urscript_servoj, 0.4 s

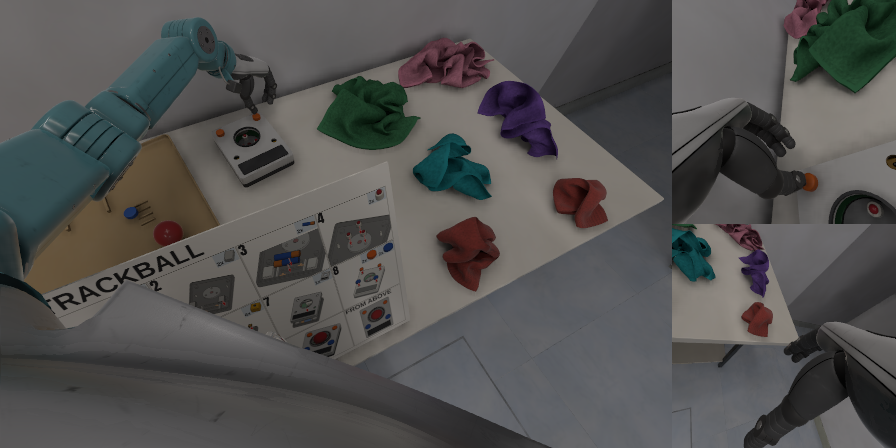R joints -7 53 26 130 54 -84 18, 391 -410 189, 0 0 -100, 100 0 0, 96, tips 15 -12 123, 21 106 124, 4 106 125. L joints 55 34 -29 48 57 -54 -25, 645 403 64, 2 2 -100, -96 26 -2, 30, tips 15 -25 124, 24 -69 125, 7 -70 126. Torso joints 332. Base. Head 20 60. Camera 122 23 570, 47 17 -87, 34 -94 0
servoj([-0.1199, 0.9298, 0.4579, 2.2708, 0.9349, -1.4669, 0.3213]) # right
rq_move(0) # right
set_thumb([0.015, -0.012, 0.123]) # right
set_index([0.021, 0.106, 0.124]) # right
set_middle([0.004, 0.106, 0.125]) # right
servoj([0.9611, 0.6012, -0.5136, 0.8382, 0.9998, -0.9347, -0.4307]) # left
rq_move(176) # left
set_thumb([0.015, -0.025, 0.124]) # left
set_index([0.024, -0.069, 0.125]) # left
set_middle([0.007, -0.070, 0.126]) # left
set_torso([0.332])
set_base([0.000, 0.000, 0.0000])
set_head([0.3491, 1.0492])

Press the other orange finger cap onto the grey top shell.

servoj([-0.1185, 0.9305, 0.4559, 2.2707, 0.9345, -1.4671, 0.3225]) # right
servoj([0.9642, 0.5864, -0.5112, 0.7986, 1.0049, -0.9102, -0.4606]) # left
set_thumb([0.015, -0.024, 0.124]) # left
set_middle([0.006, -0.070, 0.126]) # left
set_head([0.3479, 1.0505])
